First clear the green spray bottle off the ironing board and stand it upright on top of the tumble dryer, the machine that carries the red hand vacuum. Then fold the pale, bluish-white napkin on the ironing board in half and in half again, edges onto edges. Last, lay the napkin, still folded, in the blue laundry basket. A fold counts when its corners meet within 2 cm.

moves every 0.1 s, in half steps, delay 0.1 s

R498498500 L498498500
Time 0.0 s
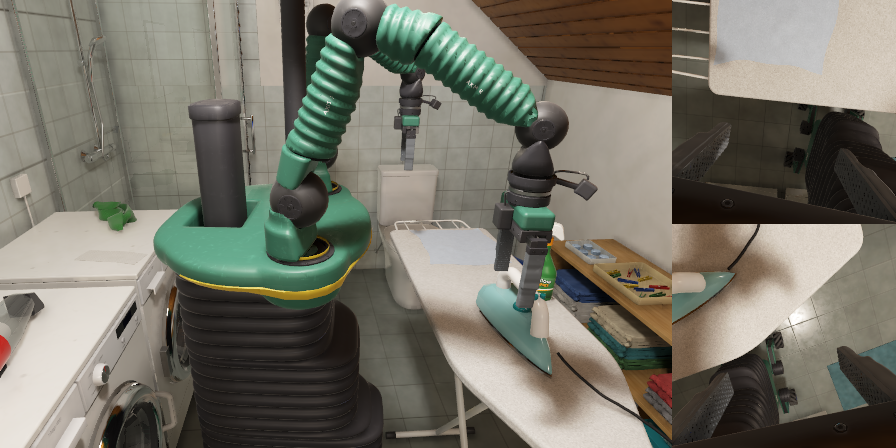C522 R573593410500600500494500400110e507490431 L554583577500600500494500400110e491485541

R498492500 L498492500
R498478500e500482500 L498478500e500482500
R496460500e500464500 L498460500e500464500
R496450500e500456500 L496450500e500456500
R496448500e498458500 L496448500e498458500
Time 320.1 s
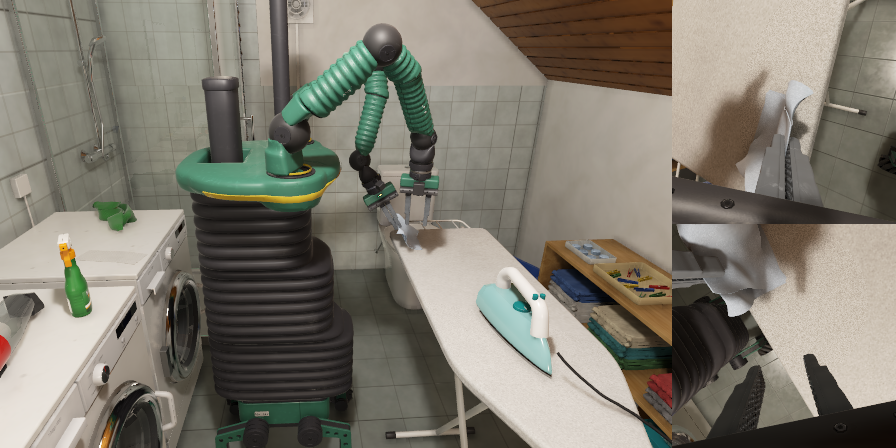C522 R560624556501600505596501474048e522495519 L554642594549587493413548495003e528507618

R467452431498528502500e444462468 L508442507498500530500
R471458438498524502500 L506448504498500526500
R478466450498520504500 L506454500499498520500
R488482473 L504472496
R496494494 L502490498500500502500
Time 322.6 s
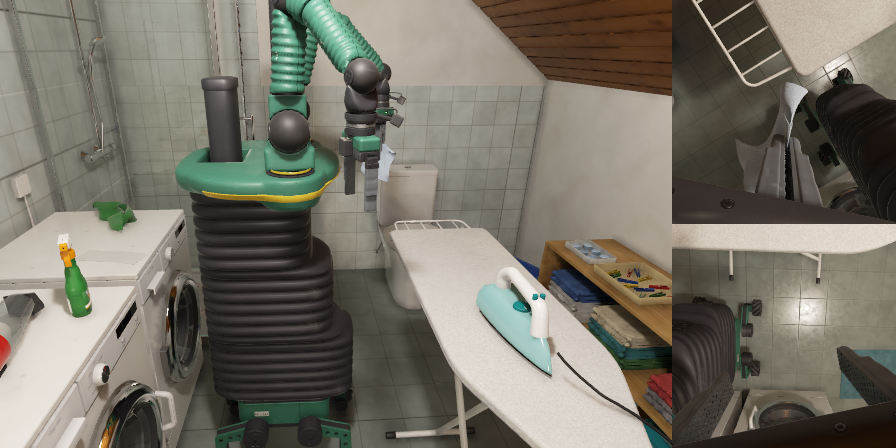C522 R509580481501600501530500405110e471471535 L540587650502600496438498422003e479472630

R420478440498518502500 L468458584504460502500
R420480442500518502500 L468458584502462502500
R424482444500518502500 L470460582502464504500
R430482449500516502500 L470464576502464504500
R441484455498514502500 L475470564504470502500
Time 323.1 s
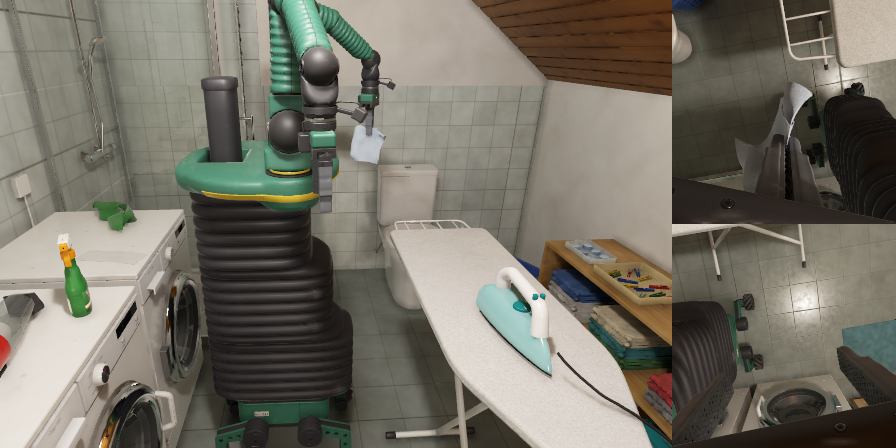C522 R489574466501600501513500401110e470471532 L532576672501600498469499405003e474472634

R456488469498512502500 L482478547504478500500
R471492480 L490486529502488500500
R487496491500502502500 L495492514
L498496504500498500500
hold
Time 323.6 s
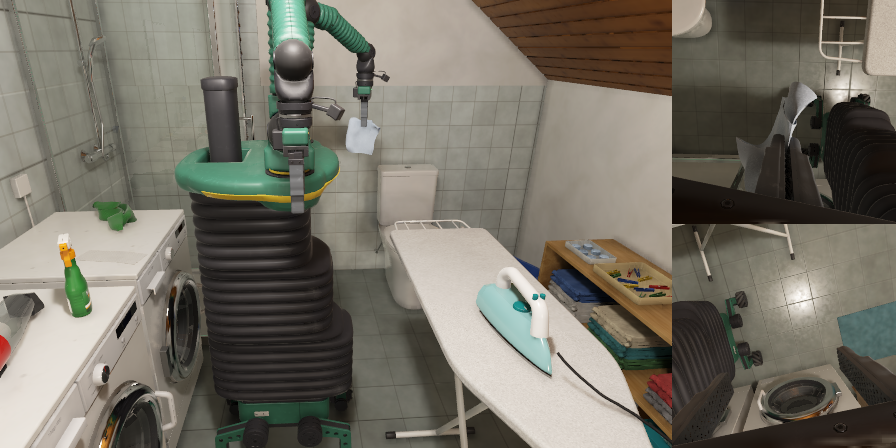C522 R479572458501600500505500400110e469471528 L528571683500600500486500401003e475472635

hold
hold
hold
hold
B501504498
B502511494
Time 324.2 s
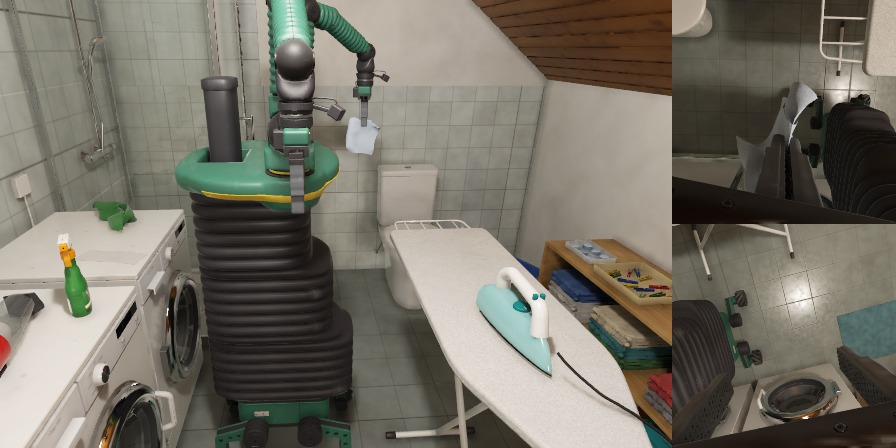C522 R479572458500600500505500400110e469471528 L528571683500600500486500401003e474472635

B503520489
B504528484
B505535480
B506542477
B508549473
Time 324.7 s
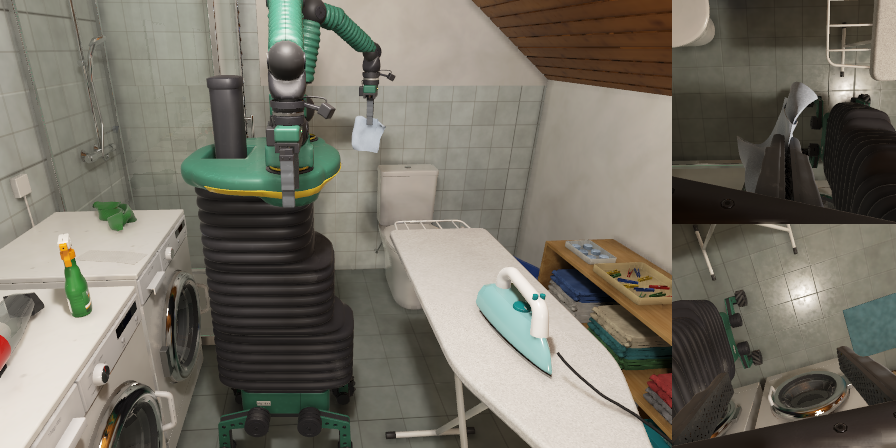C522 R473572471500600500499500400110e468471541 L535571692500600500481500402003e479472646

B509554470
B510558468
B511562465
B512565463
B512567463
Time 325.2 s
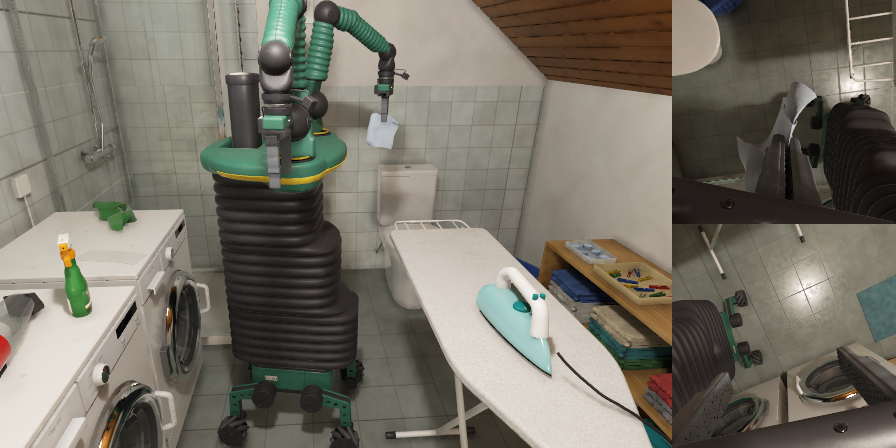C522 R465572501500600500487500401110e468471570 L553571714500600500469500405003e492472673

B512568462
B512568462
B511567463
B511564464
B511561465
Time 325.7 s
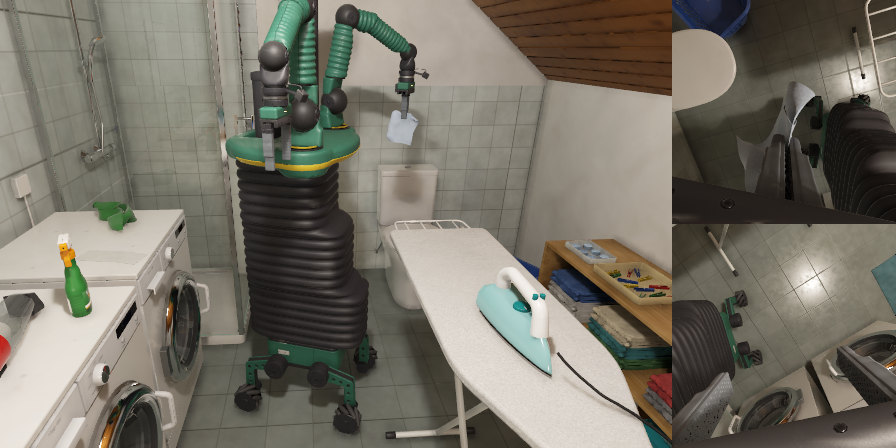C522 R460572538500600500473500404110e472471604 L578571735500600500456500410003e510472704

B510558467
B508553470
B508547474
B507541477
B505535481
